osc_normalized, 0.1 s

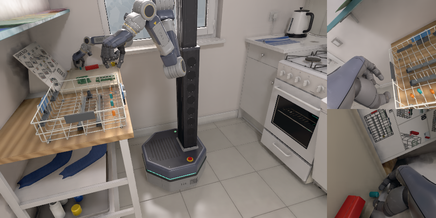R 621 -505 854, 9 -42 -90, 98 20 0, 12, tips 15 27 125, 15 66 125, 7 43 74, -10 40 66, -22 39 60. L 344 420 1098, 17 0 -98, -95 -26 -17, 17, tips 15 -24 124, 15 -69 125, 6 -43 75, -10 -41 66, -21 -40 59. Base. Camera 332 1215 1328, -19 -85 -50, -97 25 -6

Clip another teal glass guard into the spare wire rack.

[0.002, 0.002, -0.009, 0.000, 0.000, 0.000, 0.74, 0.000, 0.000, 0.000, 0.000, 0.000, 0.000, 0.000, 0.000, 0.000, 0.000, 0.000, 0.000, 0.000, 0.000, 0.000, -0.001, 0.003, -0.001, 0.000, 0.000, 0.000, 0.65, 0.000, 0.000, 0.000, 0.000, 0.000, 0.000, 0.000, 0.000, 0.000, 0.000, 0.000, 0.000, 0.000, 0.000, 0.000, 0.000, 0.000, 0.000]
